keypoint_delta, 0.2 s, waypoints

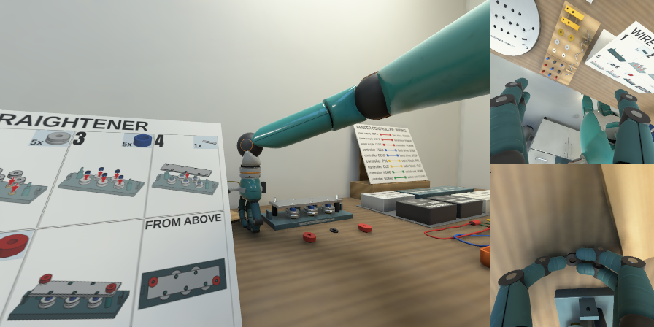R 15 202 453, 1 100 1, -30 -1 95, 12, tips 0 -16 129, 12 13 130, -12 13 131. L -464 -175 8, 0 100 0, 75 0 66, 126, tips 0 75 145, 12 -74 147, -12 -74 147. Base. Head -41 2. Camera 201, 0 4 100, 100 0 0

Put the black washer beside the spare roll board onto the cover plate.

R500502500498500510505500487t500504499i500497499m500497499 L500500500 B500500500 E501500
